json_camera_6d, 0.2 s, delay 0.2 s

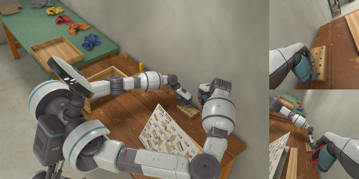R 387 75 1541, 2 73 69, -8 -68 73, 32, tips -1 31 149, 30 77 153, 8 89 155. L 384 128 2076, 9 77 64, -93 -17 32, 5, tips 24 -40 133, 26 -77 135, 8 -55 93. Base. Camera 1500, -1 -75 -66
{"right": {"position": [0.387, 0.075, 1.541], "rotation": [-0.996, 0.072, -0.045, -0.083, -0.682, 0.727], "gripper": 0.032, "thumb": [-0.001, 0.031, 0.149], "index": [0.030, 0.077, 0.153], "middle": [0.008, 0.089, 0.155]}, "left": {"position": [0.384, 0.128, 2.076], "rotation": [-0.353, 0.622, -0.699, -0.932, -0.165, 0.324], "gripper": 0.005, "thumb": [0.024, -0.040, 0.133], "index": [0.026, -0.077, 0.135], "middle": [0.008, -0.055, 0.093]}, "base": [0.000, 0.000, 0.000]}

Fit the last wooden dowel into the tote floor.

{"right": {"position": [0.387, 0.074, 1.541], "rotation": [-0.996, 0.074, -0.044, -0.083, -0.682, 0.727], "gripper": 0.017, "thumb": [0.017, 0.075, 0.135], "index": [0.030, 0.056, 0.144], "middle": [0.007, 0.068, 0.147]}, "left": {"position": [0.384, 0.129, 2.076], "rotation": [-0.353, 0.622, -0.699, -0.931, -0.164, 0.325], "gripper": 0.000, "thumb": [0.024, -0.046, 0.133], "index": [0.028, -0.068, 0.136], "middle": [0.008, -0.054, 0.093]}, "base": [0.000, 0.000, 0.000]}
